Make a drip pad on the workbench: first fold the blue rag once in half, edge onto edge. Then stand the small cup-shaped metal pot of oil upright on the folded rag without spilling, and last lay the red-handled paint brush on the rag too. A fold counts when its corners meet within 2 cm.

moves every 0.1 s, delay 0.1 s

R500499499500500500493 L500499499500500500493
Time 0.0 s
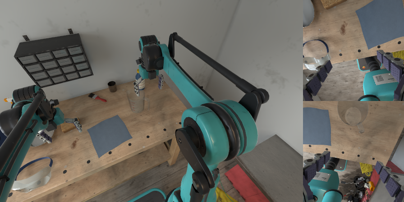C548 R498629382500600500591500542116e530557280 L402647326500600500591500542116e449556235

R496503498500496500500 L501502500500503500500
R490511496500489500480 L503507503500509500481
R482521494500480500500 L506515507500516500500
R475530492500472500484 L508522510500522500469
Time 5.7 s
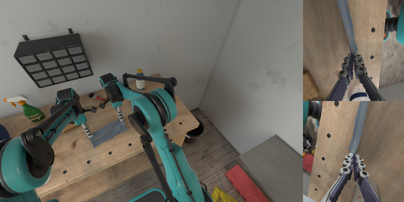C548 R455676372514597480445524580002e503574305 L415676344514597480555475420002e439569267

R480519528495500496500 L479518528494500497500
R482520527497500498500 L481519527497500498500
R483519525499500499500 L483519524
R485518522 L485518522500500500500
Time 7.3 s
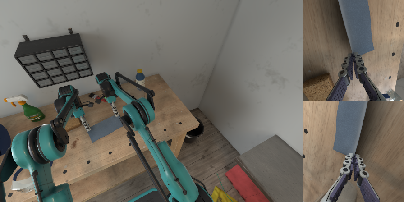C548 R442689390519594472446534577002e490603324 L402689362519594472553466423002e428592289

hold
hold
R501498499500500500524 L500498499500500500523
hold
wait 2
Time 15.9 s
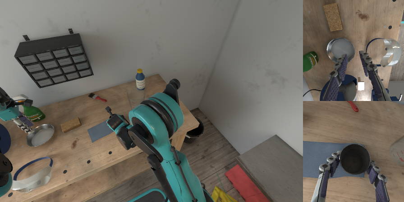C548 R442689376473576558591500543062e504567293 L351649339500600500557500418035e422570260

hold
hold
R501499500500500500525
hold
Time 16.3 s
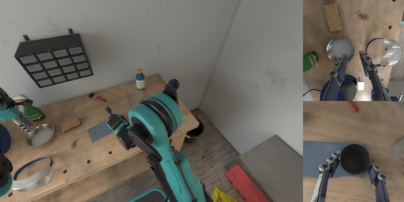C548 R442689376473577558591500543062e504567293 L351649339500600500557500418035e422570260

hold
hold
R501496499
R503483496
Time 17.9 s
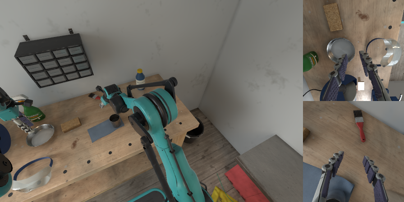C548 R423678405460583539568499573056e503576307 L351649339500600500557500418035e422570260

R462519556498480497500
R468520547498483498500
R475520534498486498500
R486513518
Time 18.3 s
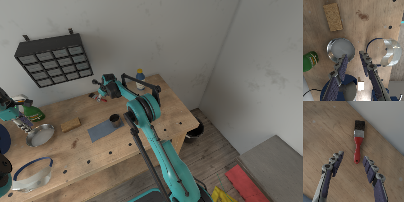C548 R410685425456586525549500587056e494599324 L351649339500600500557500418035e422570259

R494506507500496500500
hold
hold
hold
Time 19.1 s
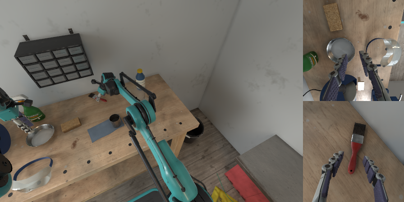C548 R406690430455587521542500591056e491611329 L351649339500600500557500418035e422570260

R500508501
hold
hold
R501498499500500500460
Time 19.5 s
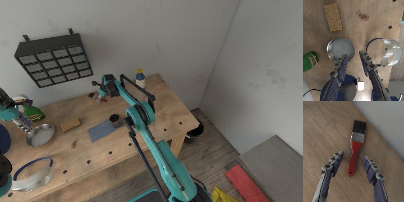C548 R405694431455587521542500591056e491614330 L351649339500600500557500418035e422570259

R501498499500500500460
R501498499500500500460
R501498499500500500460
R501498499500500500461
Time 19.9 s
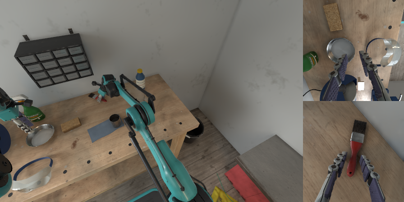C548 R405694431455587521542500591026e491614330 L351649339500600500557500418035e422570260

hold
R502497499
R502489496500502501500
R502481492500505501500
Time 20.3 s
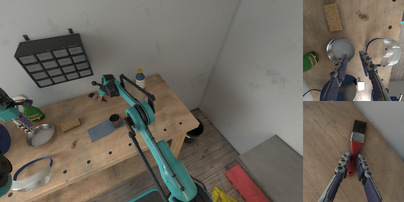C548 R405694431455587521542500591019e491614330 L351649339500600500557500418035e422570259

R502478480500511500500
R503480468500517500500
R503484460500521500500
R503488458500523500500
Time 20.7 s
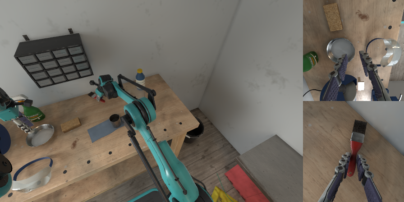C548 R406687423458586528555500583019e491603324 L351649339500600500557500418035e422570259

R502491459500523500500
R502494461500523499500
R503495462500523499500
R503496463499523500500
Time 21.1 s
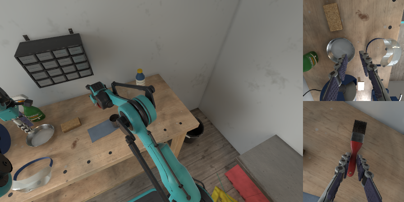C548 R406685410468586539576500565019e491589313 L351649339500600500557500418035e422570260

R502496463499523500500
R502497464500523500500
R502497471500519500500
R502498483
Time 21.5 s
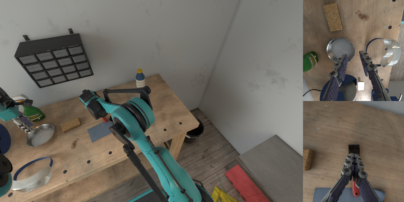C548 R407684397479586546591500541000e489583305 L351649339500600500557500418035e422570260

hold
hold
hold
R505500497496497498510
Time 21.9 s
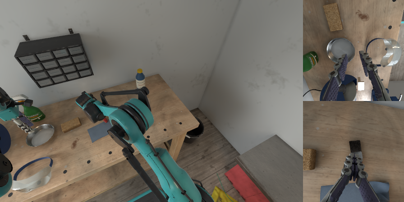C548 R407684394482586547594500535000e488582302 L351649339500600500557500418035e422570260

R509501495491494496522
R512503493486490494500
R514504492484489493533
R515505492483488492500
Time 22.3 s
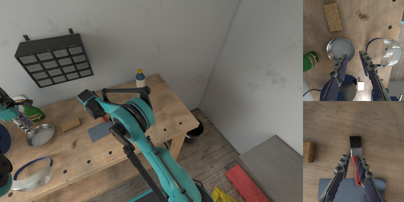C548 R410685393484592536590499543028e489582304 L351649339500600500557500418035e422570260

R515505491483488491513
R516505491483488490500
R516504492483488490511
R514503493485489490500
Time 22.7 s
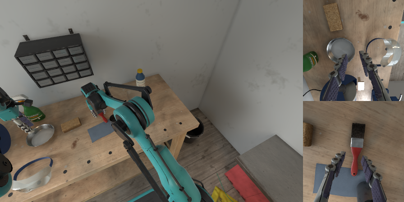C548 R414687390490598517584500554047e489586309 L351649339500600500557500418035e422570260

R513503494488491491500
R509501495493494494500
hold
hold
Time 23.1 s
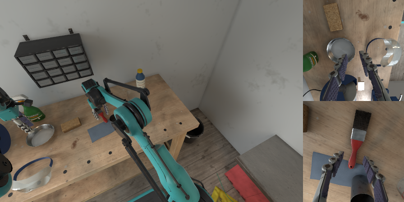C548 R418689388499600501578500563056e487592313 L351649339500600500557500418035e422570260

hold
hold
R501504500
R501509499
R501512499
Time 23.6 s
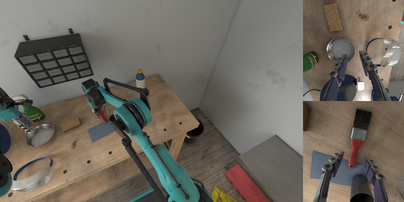C548 R418689388500600500577500564056e487592313 L351649339500600500557500418035e422570260

R501511499
R501507500
hold
hold
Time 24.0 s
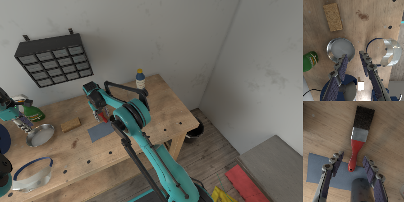C548 R418694388500600500577500564056e486594314 L351649339500600500557500418035e422570260

R502499499500500500460
R501498499500500500460
R501498499500500500460
hold
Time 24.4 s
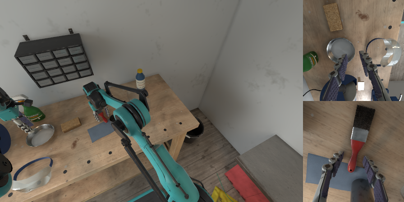C548 R418694388500600500577500564051e486594314 L351649339500600500557500418035e422570260

R501499500500500500460
R501499500500500501480
hold
R502498499
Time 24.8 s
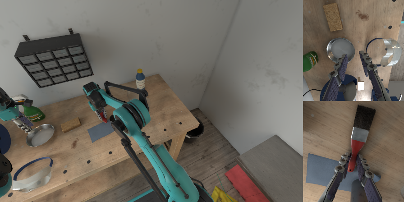C548 R418694388500600500577500564020e486594314 L351649339500600500557500418035e422570260

R501496499500499500500
R500489499500496500500
R499481499500492500500
R497480498500486500500
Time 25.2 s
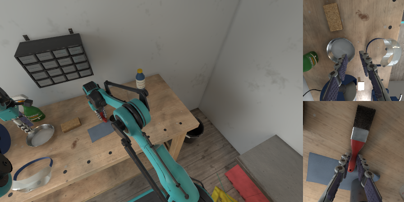C548 R418693387500600500575500566019e486594314 L351649339500600500557500418035e422570260

R496483497500482500500
R496489497500479500500
R497491497500478500500
R499493497500478500500
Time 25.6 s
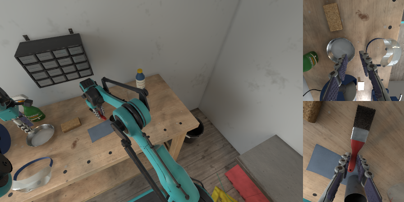C548 R416688387500600500559500581019e486593313 L351649339500600500557500418035e422570260

R500494497500478501500
R502494497500478501500
R504494497500478500500
R505494497500478500500
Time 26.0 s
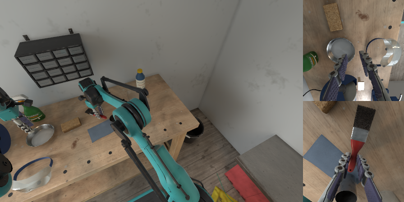C548 R416686386500600500535500594019e487592312 L351649339500600500557500418035e422570260

R505494496500478500500
R506494496500477500500
R506495496500477500500
R506495495500477500500
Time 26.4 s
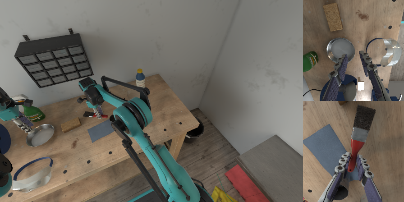C548 R418684385500600500508500600019e488590311 L351649339500600500557500418035e422570260

R505496495500478500500
R505496494500478500500
R504496493500478500500
R503497493500478501500
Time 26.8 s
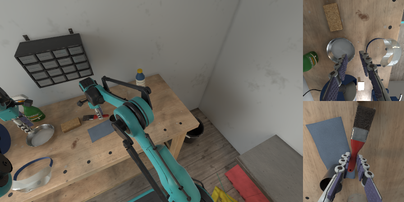C548 R419684383500600500481500598019e489588310 L351649339500600500557500418035e422570260

R503498492500478501500
R503500490500477500500
R504501488500478500500
R505501487500480500500
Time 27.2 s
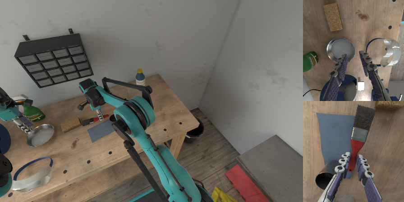C548 R420684381500600500458500591019e490586308 L351649339500600500557500418035e422570260

R506501488500484500500
R505500492500489500500
hold
R502499499
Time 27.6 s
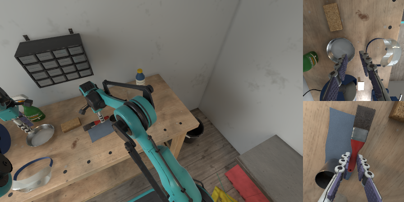C548 R421685377500600500439500579019e490583307 L351649339500600500557500418035e422570260

hold
hold
R508507500
R514516501
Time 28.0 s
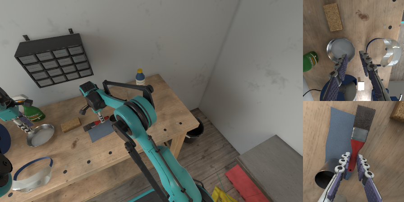C548 R421685377500600500438500579019e491583306 L351649339500600500557500418035e422570260

R515522502
R511521502500500500517
R506514501
hold
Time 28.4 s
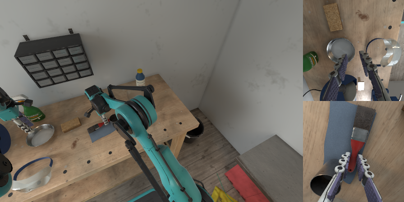C548 R425693377500600500439500579019e491584308 L351649339500600500557500418035e422570260

hold
hold
hold
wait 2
R500486499
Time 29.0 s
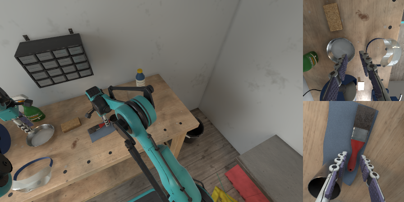C548 R425694377500600500439500579036e490585309 L351649339500600500557500418035e422570260

R497473500
R494459500
R490452500
R484450500
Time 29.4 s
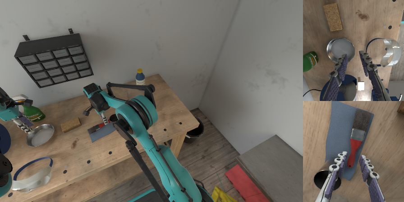C548 R424686378500600500439500579036e492583307 L351649339500600500557500418035e422570260

R478450501
R476450502
R477450503
R481456502
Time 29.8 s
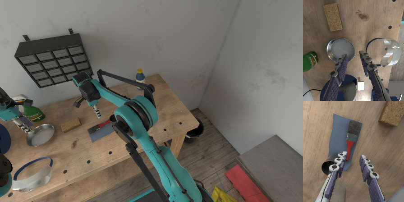C548 R417669378501600500439501579036e491581305 L351649339500600500557500418035e422570260

R486464501
R492478500
R497489500
hold
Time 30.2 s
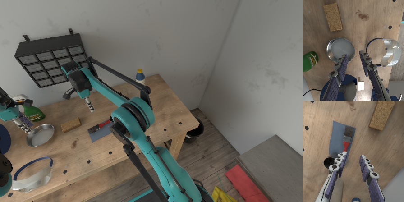C548 R412656379501600500439501579036e489583305 L351649339500600500557500418035e422570260

hold
hold
hold
hold
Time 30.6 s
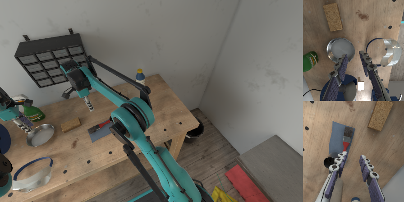C548 R411656379500600500439500579036e489583305 L351649339500600500557500418035e422570260

hold
hold
hold
hold
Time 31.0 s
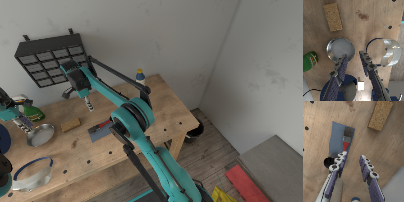C548 R411656379500600500439500579036e489583305 L351649339500600500557500418035e422570260

done
